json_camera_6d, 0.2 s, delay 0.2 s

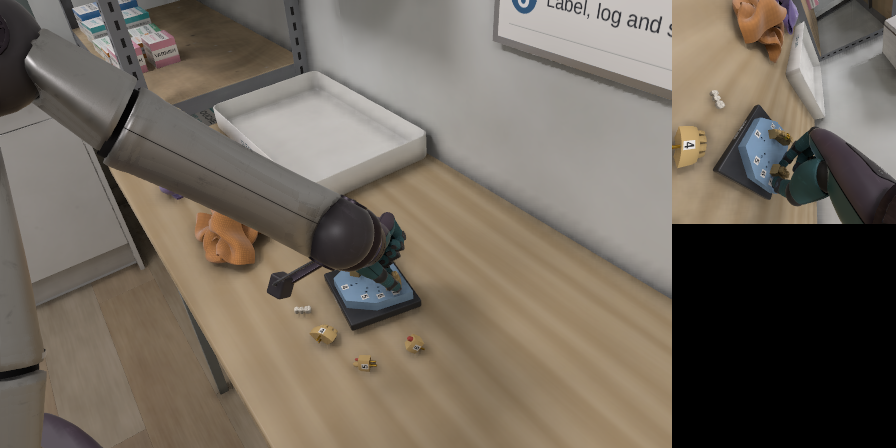R 79 77 803, 54 60 58, -21 -57 79, 3, tips 15 34 125, 15 61 125, 6 43 74, -10 40 66, -22 39 60. Camera 604, -12 -79 -60
{"arm": {"position": [0.079, 0.077, 0.803], "rotation": [-0.813, 0.552, 0.186, -0.208, -0.574, 0.792], "gripper": 0.003, "thumb": [0.015, 0.034, 0.125], "index": [0.015, 0.061, 0.125], "middle": [0.006, 0.043, 0.074], "ring": [-0.010, 0.040, 0.066], "little": [-0.022, 0.039, 0.060]}}

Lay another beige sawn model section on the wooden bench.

{"arm": {"position": [0.077, 0.064, 0.793], "rotation": [-0.813, 0.552, 0.186, -0.208, -0.574, 0.792], "gripper": 0.000, "thumb": [0.016, 0.041, 0.123], "index": [0.016, 0.055, 0.124], "middle": [0.007, 0.044, 0.069], "ring": [-0.010, 0.040, 0.061], "little": [-0.021, 0.039, 0.056]}}
